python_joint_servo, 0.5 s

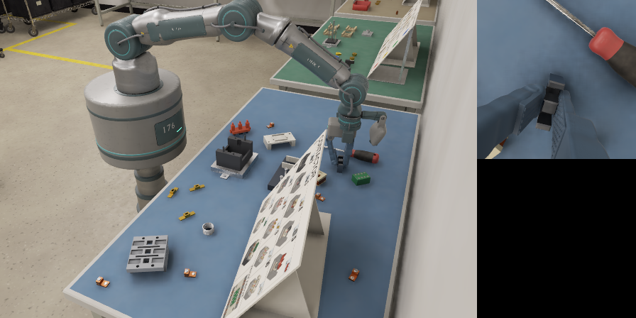R joints -10 71 51 0 57 81, 762 132 23, 1 0 -100, 94 34 1, 15. Torso joints 269. Base. Camera 1029 -874 732, -45 69 -57, 84 54 -2
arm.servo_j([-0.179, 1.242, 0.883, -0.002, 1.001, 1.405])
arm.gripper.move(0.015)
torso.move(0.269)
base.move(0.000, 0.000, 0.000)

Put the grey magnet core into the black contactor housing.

arm.servo_j([-0.140, 0.957, 1.375, -0.003, 0.789, 1.422])
arm.gripper.move(0.000)
